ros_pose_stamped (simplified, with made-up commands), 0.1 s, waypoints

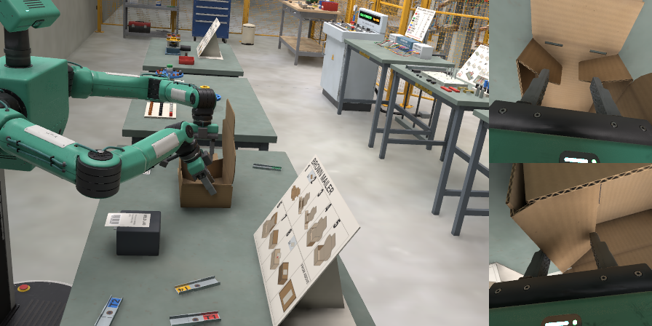R 668 -42 71, 50 22 -84, -20 97 13, 56. L 609 155 84, 3 -17 -98, 98 19 0, 62. Base. Camera 784 -1587 760, -1 93 -36, 100 4 8
right_pose: {position: {x: 0.6678, y: -0.0415, z: 0.0707}, orientation: {x: -0.077, y: 0.956, z: 0.091, w: 0.270}}
right_gripper: {position: 0.0562}
left_pose: {position: {x: 0.6094, y: 0.1553, z: 0.0839}, orientation: {x: 0.634, y: 0.768, z: -0.057, w: 0.068}}
left_gripper: {position: 0.0617}
base: {forward: 0.0000, left: 0.0000, turn_left: 0.000}

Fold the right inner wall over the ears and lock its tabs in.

right_pose: {position: {x: 0.6668, y: -0.0345, z: 0.0764}, orientation: {x: -0.056, y: 0.955, z: 0.158, w: 0.244}}
right_gripper: {position: 0.0635}
left_pose: {position: {x: 0.6104, y: 0.1553, z: 0.0742}, orientation: {x: 0.634, y: 0.768, z: -0.062, w: 0.060}}
base: {forward: -0.0001, left: 0.0001, turn_left: 0.000}
